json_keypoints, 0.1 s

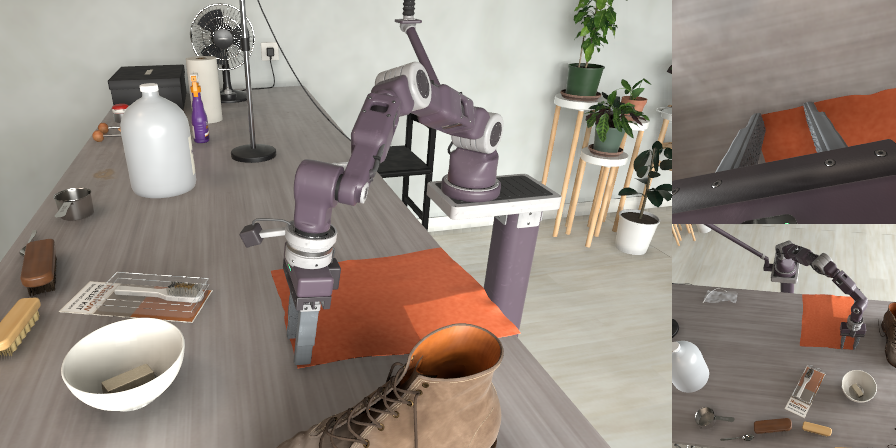R 554 362 15, 13 0 -99, 3 -100 0, 50. Camera 631 966 510, -19 -88 -44, -98 22 0
{"arm": {"points": [539.3, 361.9, 134.3, 553.2, 397.1, 15.2, 555.5, 327.5, 15.3]}}

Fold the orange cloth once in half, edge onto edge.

{"arm": {"points": [539.2, 361.3, 131.0, 553.1, 396.6, 12.0, 555.4, 327.0, 12.0]}}
